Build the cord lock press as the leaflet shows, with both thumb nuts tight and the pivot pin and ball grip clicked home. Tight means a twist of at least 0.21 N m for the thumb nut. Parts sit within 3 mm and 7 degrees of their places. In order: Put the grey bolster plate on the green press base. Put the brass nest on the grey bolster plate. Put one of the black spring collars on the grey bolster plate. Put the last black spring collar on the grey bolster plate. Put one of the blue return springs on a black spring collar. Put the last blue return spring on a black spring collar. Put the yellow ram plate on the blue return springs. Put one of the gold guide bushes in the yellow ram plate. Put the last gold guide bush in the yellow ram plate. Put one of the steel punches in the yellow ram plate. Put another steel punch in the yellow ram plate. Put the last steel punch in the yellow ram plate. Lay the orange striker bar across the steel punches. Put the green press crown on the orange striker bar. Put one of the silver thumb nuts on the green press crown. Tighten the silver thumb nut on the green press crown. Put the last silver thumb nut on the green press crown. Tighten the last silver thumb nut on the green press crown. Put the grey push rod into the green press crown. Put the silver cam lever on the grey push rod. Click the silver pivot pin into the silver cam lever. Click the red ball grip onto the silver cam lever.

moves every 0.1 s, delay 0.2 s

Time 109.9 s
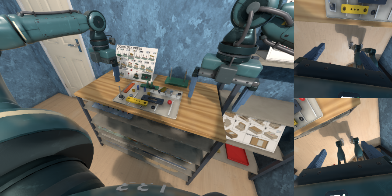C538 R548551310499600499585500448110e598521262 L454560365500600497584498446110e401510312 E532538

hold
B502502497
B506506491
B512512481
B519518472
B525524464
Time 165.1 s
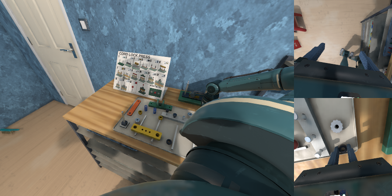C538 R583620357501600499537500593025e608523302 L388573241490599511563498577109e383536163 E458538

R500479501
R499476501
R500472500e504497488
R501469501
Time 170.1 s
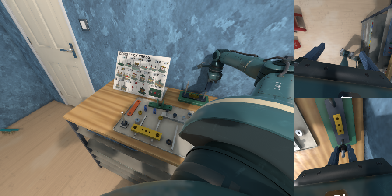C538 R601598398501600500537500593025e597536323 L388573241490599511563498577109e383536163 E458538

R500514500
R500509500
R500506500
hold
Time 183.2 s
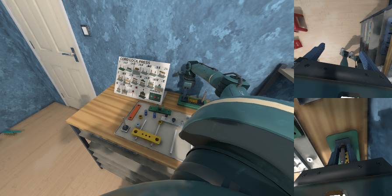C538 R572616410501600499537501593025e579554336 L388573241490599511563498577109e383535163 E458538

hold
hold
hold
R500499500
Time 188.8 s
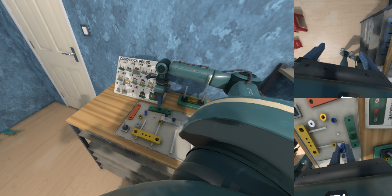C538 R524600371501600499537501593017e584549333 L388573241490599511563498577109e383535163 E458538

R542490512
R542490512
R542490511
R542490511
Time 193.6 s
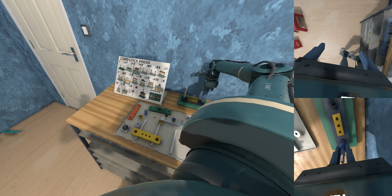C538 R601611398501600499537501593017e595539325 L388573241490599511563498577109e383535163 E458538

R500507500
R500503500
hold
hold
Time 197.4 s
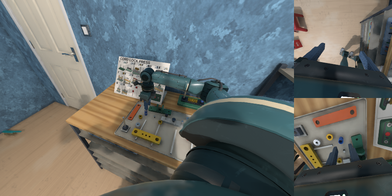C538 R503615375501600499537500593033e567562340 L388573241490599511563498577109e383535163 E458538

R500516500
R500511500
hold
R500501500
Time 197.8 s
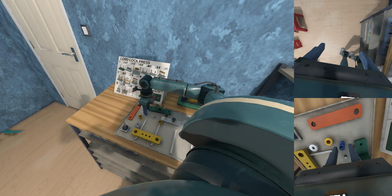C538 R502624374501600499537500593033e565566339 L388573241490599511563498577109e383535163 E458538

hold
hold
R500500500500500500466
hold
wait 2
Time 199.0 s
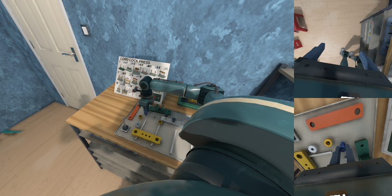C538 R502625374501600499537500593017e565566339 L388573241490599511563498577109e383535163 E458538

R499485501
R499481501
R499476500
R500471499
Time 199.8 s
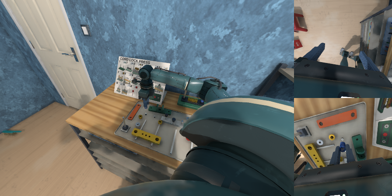C538 R502608375501600500537500593017e566560341 L388573241490599511563498577109e383535163 E458538

R535482513
R538485515
R540485516
R540485516
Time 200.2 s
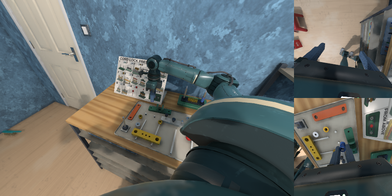C538 R516597380501600499537500593017e575553338 L388572241490599511563498577109e383535163 E458538

R541485515
R542486514
R542485515
R540486515
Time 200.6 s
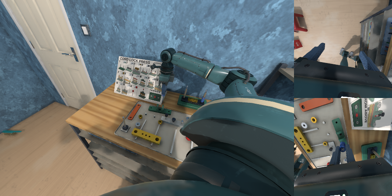C538 R533591386501600499537500593017e584547334 L388572241490599511563498577109e383535163 E458538

R540488517
R539491520
R538494523
R537496525
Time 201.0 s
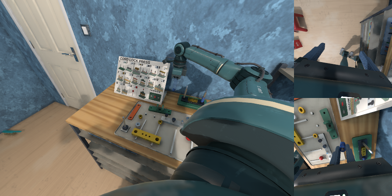C538 R550586393501600499537501593017e588544331 L388572241490599511563498577109e383535163 E458538

R536498526
R535499526
R532501523
R527503519
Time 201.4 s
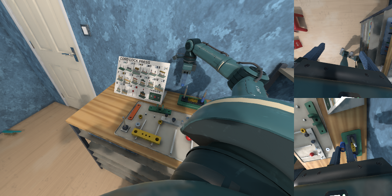C538 R564585402500600499537501593017e586544332 L388572241490599511563498577109e383535163 E458538

R517510513
R508516507
R502519502
R500516500
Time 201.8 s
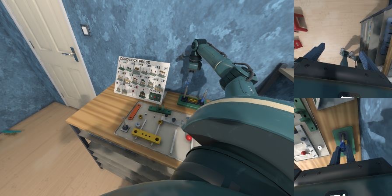C538 R573587409501600499537501593017e581546336 L388572241490599511563498577109e383535163 E458538

R500512499500501500500
R500507499
R500503500
hold
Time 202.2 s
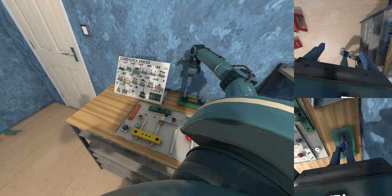C538 R574594409501600499537500593017e582548335 L388572241490599511563498577109e383535163 E458538

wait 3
R499501500
R498503500500499500500
R498504500
R498505500
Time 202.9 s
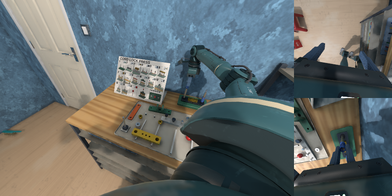C538 R573594409501600499537500593017e581548335 L388572241490599511563498577109e383535163 E458538

R499505500
R499506500
R499507500
R500508500
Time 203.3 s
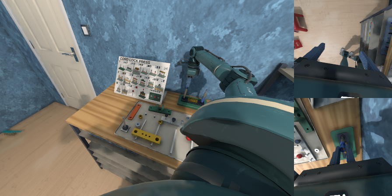C538 R573595410501600500537500593017e582548335 L388572241490599511563498577109e383535164 E458538

hold
R500508500
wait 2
R500506500
R501504501
R501502501
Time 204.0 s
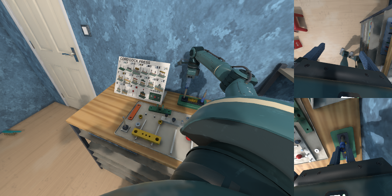C538 R573595410501600500537500593017e582548336 L388573241490599511563498577109e383535164 E458538

R501501500
R501499500
R502498500
hold
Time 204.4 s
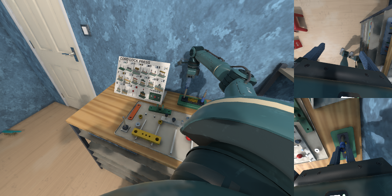C538 R573595409501600499537501593017e581548335 L388572241490599511563498577109e383535163 E458538

hold
hold
R500501500
R499503500
R499503499
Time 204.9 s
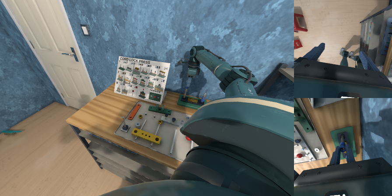C538 R573595409501600499537500593017e581548335 L388572241490599511563498577109e383535163 E458538

R500503499
R501503500
R500503500
hold
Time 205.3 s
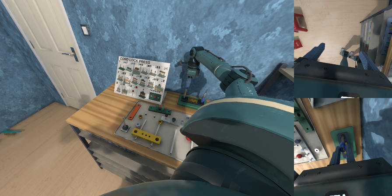C538 R573596409501600499537500593017e582548335 L388572241490599511563498577109e383535163 E458538

hold
hold
R500503501
R500508501e500498500
R499513500
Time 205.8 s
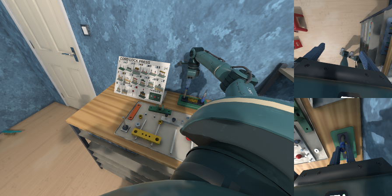C538 R573597409501600499537500593017e582548335 L388572241490599511563498577109e383535163 E458538

R499515500
R499519500
R500521500
R500521500
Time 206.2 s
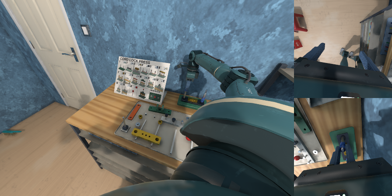C538 R573601409501600499537500593017e582548335 L388573241490599511563498577109e383535163 E458538

R500520500
R500518500
R500515500
R500511500
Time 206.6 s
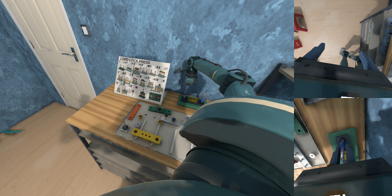C538 R573611409501600499537501593017e581551335 L388573241490599511563498577109e383535163 E458538

R500507500
hold
hold
hold
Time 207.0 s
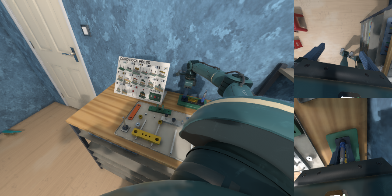C538 R573615409501600499537500593017e581553335 L388573241490599511563498577109e383535163 E458538

R500500500500500500516
hold
hold
hold
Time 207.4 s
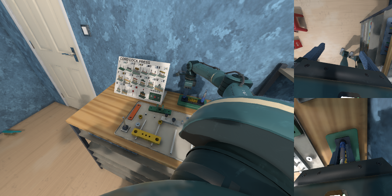C538 R573615409501600499537500593026e581553335 L388573241490599511563498577109e383535163 E458538

hold
hold
R495498502
R489496505
R482494507
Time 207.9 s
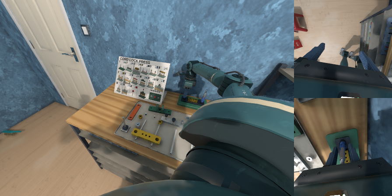C538 R573615409501600499537500593033e580553335 L388573241490599511563498577109e383535163 E458538

R479492504
R477493492
R476495478
R476496466
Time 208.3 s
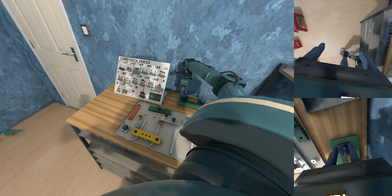C538 R564612410501600499537500593033e578553336 L388573241490599511563498577109e383535163 E458538

R474495460500500501522
R471497458
R469499459
R468500460
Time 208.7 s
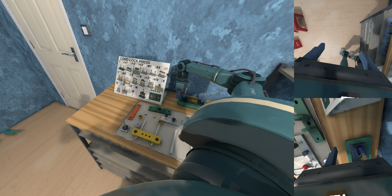C538 R553610395501600500537500593046e589547330 L388573241490599511563498577109e383535163 E458538

R468501460499501500500
R468502460
R468502460
R470502461
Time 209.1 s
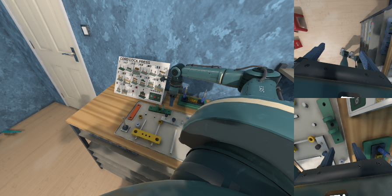C538 R540611378501600500537500593055e591543328 L388573241490599511563498577109e383535163 E458538

R470502461
R468503462
R467502463
R466502462
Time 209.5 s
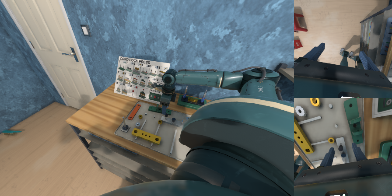C538 R529611363501600500537500593055e591544328 L388573241490599511563498577109e383535163 E458538

R466501462e483517511
R466501463
R467502464
R469505465
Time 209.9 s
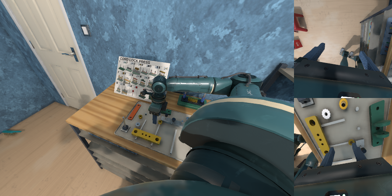C538 R513612346501600500537500593055e583553333 L388572241490599511563498577109e383535163 E458538

R473509469
R483519480
R493529491
R499530497
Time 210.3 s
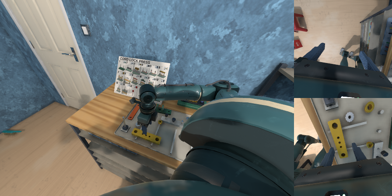C538 R502616333501600499537500593055e574563336 L388572241490599511563498577109e383535163 E458538

R500524499
R501516500
R501511501
hold
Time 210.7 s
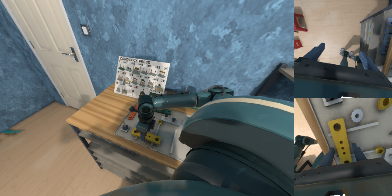C538 R501626332501600499537500593055e573566335 L388572241490599511563498577109e383535163 E458538

hold
R500500500
hold
R500500500500500500460
R500500500500500500460
R500500500500500500460
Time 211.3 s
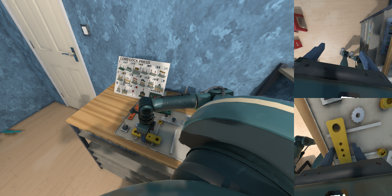C538 R502628333501600499537500593055e573567335 L388572241490599511563498577109e383535163 E458538

R500500500500500500460
R500500500500500500490
R500500500500500500490
R500500500500500500490
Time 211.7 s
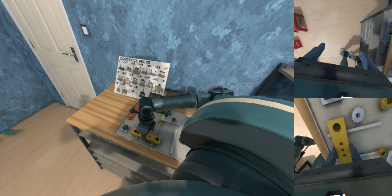C538 R502628333501600499537500593040e573567335 L388572241490599511563498577109e383535163 E458538

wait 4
R500496500
R500492500
R500487500
R499483500
R500477501
R501473501
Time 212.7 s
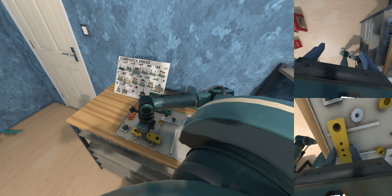C538 R502624333501600499537501593040e574565335 L388572241490599511563498577109e383535163 E458538

R501469501
R502467500
R508470507
R516476515
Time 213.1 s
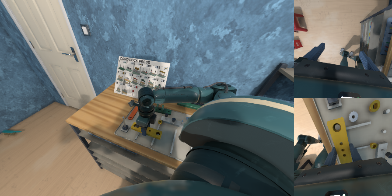C538 R502615333501600499537501593040e574562336 L388572241490599511563498577109e383535163 E458538

R525483522
R531488526
R534491528
R534492529
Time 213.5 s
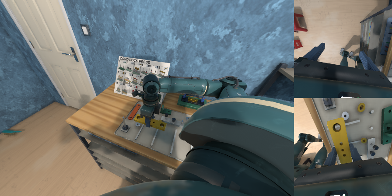C538 R510604340501600499537501593040e583552333 L388572241490599511563498577109e383535163 E458538

R534492529
R534492527
R533491526
R532491527
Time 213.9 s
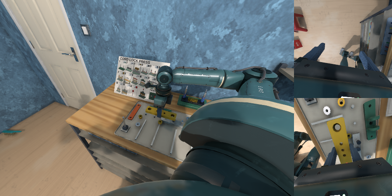C538 R522601350501600499537501593040e591543328 L388572241490599511563498577109e383535163 E458538

R533491528
R535491527
R535490527
R534491527
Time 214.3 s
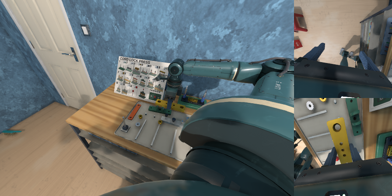C538 R536597362501600499537501593040e597534322 L388572241490599511563498577109e383535163 E458538

R534491528
R533491528
R533490528
R533490527
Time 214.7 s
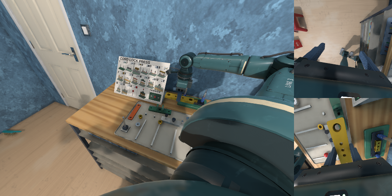C538 R553593375501600499537501593040e599530319 L388572241490599511563498577109e383535163 E458538

R534491527
R534491528
R534492529501500499500
R533494529
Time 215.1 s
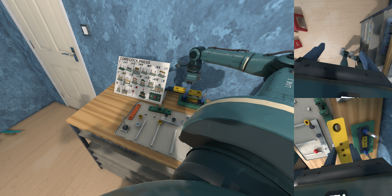C538 R567590386501600499537501593040e598531320 L388572241490599511563498577109e383535163 E458538

R533498529
R530502527
R524507521
R517510514
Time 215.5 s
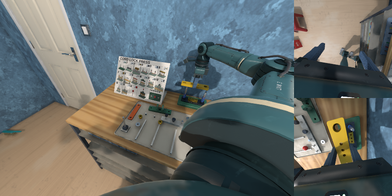C538 R581588399501600499537500593040e593539326 L388572241490599511563498577109e383535163 E458538

R509514507
R504518502
R501518500
R499514500
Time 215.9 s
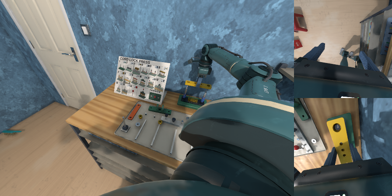C538 R587593404501600499537500593040e591543328 L388572241490599511563498577109e383535163 E458538

R499509500
R499506500
hold
hold
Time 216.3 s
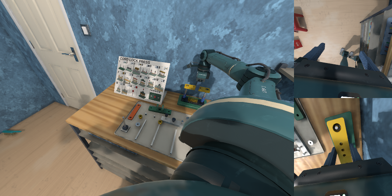C538 R587599404501600500537500593040e591543328 L388572241490599511563498577109e383535163 E458538

R500499500
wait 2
R500500500
R500502499500499501500
R500503499
R500503499500500500500
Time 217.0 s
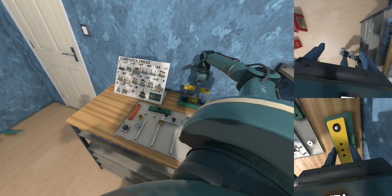C538 R587600404501600500537500593040e591543328 L388572241490599511563498577109e383535163 E458538

R499504499
R499504500
R500503500
hold
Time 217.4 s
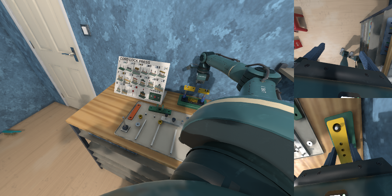C538 R587601403501600499537500593040e591543328 L388572241490599511563498577109e383535163 E458538

hold
hold
R500503501
R500507501
R500510500
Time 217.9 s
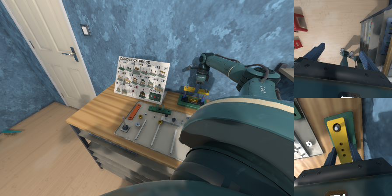C538 R587602403501600499537500593040e591544328 L388572241490599511563498577109e383535163 E458538

R500510500
R500511500
R500511500
R500509499
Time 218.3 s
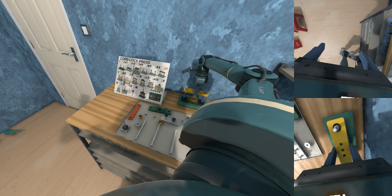C538 R587606404501600499537500593040e590545329 L388572241490599511563498577109e383535163 E458538

R500506499
hold
hold
hold
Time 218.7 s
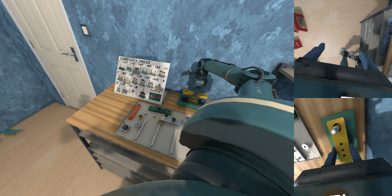C538 R587610403501600500537500593040e590546329 L388572241490599511563498577109e383535163 E458538

R500500500
hold
hold
R500500500
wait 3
